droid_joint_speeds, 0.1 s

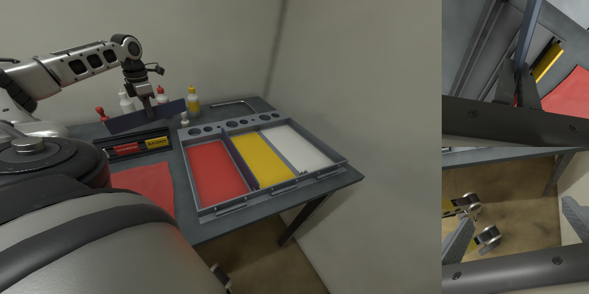R joints 82 67 -55 123 109 -82 -10, 378 -172 1046, 20 51 -84, 93 -36 0, 110. L joints 71 100 -65 89 93 -96 -21, 298 593 948, 0 1 -100, -18 -98 -1, 5. Torso joints 351. Base. Head 42 42. Camera 102 56 1230, 55 50 -67, 67 -74 0

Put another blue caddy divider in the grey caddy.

[0.00, 0.00, 0.00, 0.00, 0.00, 0.00, 0.00, 0.00, -0.03, -0.32, 0.12, 0.26, -0.03, -0.07, 1.09, 1.00, 0.000, 0.000, 0.000, 0.00, 0.00, 0.00]
